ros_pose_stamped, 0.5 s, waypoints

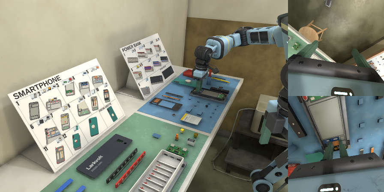R 431 -340 854, 1 0 -100, 37 93 0, 19. L 290 389 1041, 0 0 -100, -25 97 0, 110. Base. Camera 530 855 1418, 15 -87 -46, -98 -17 0
right_pose: {position: {x: 0.4306, y: -0.3400, z: 0.8539}, orientation: {x: 0.187, y: 0.982, z: 0.001, w: 0.005}}
right_gripper: {position: 0.0186}
left_pose: {position: {x: 0.2900, y: 0.3894, z: 1.0408}, orientation: {x: 0.129, y: -0.992, z: -0.001, w: 0.002}}
left_gripper: {position: 0.1100}
base: {forward: 0.0000, left: 0.0000, turn_left: 0.000}

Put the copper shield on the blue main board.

right_pose: {position: {x: 0.4307, y: -0.3400, z: 0.8524}, orientation: {x: 0.186, y: 0.982, z: 0.001, w: 0.003}}
right_gripper: {position: 0.0336}
left_pose: {position: {x: 0.2900, y: 0.3892, z: 1.0408}, orientation: {x: 0.129, y: -0.992, z: -0.001, w: 0.002}}
base: {forward: 0.0000, left: -0.0001, turn_left: 0.000}
